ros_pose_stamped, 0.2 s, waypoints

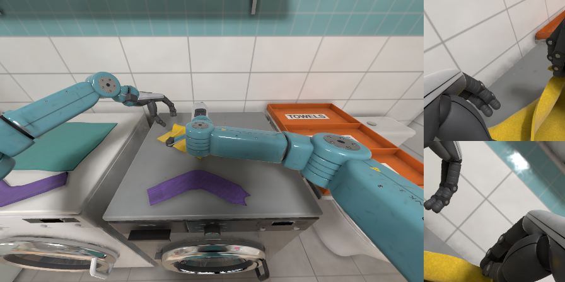R 673 43 105, 65 0 -76, 76 0 65, 0, tips 14 43 123, 20 46 123, 3 56 125. L 695 173 103, 0 -38 -93, -90 41 -17, 50, tips 15 -14 124, 21 -80 125, 4 -80 126. Base. Head 0 40. Camera 207 0 397, 76 0 -65, 0 -100 0
right_pose: {position: {x: 0.6730, y: 0.0431, z: 0.1053}, orientation: {x: 0.665, y: 0.662, z: 0.244, w: 0.245}}
right_gripper: {position: 0.0000}
right_thumb: {thumb_x: 0.0137, thumb_y: 0.0428, thumb_z: 0.1228}
right_index: {index_x: 0.0205, index_y: 0.0457, index_z: 0.1234}
right_middle: {middle_x: 0.0029, middle_y: 0.0558, middle_z: 0.1249}
left_pose: {position: {x: 0.6947, y: 0.1734, z: 0.1033}, orientation: {x: 0.518, y: -0.833, z: 0.165, w: 0.101}}
left_gripper: {position: 0.0505}
left_thumb: {thumb_x: 0.0149, thumb_y: -0.0143, thumb_z: 0.1243}
left_index: {index_x: 0.0212, index_y: -0.0797, index_z: 0.1254}
left_middle: {middle_x: 0.0042, middle_y: -0.0798, middle_z: 0.1255}
base: {forward: 0.0000, left: 0.0000, turn_left: 0.000}
head: {pan: 0.000, tilt: 0.701}

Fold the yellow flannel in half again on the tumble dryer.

right_pose: {position: {x: 0.6729, y: 0.0431, z: 0.1053}, orientation: {x: 0.665, y: 0.662, z: 0.244, w: 0.245}}
right_thumb: {thumb_x: 0.0188, thumb_y: 0.0707, thumb_z: 0.1078}
right_index: {index_x: 0.0193, index_y: 0.0298, index_z: 0.1142}
right_middle: {middle_x: 0.0048, middle_y: 0.0445, middle_z: 0.1195}
left_pose: {position: {x: 0.6899, y: 0.1722, z: 0.0974}, orientation: {x: 0.551, y: -0.810, z: 0.172, w: 0.106}}
left_gripper: {position: 0.0411}
left_thumb: {thumb_x: 0.0148, thumb_y: -0.0187, thumb_z: 0.1243}
left_index: {index_x: 0.0212, index_y: -0.0755, index_z: 0.1254}
left_middle: {middle_x: 0.0041, middle_y: -0.0756, middle_z: 0.1255}
base: {forward: 0.0000, left: 0.0001, turn_left: 0.000}
head: {pan: 0.002, tilt: 0.701}
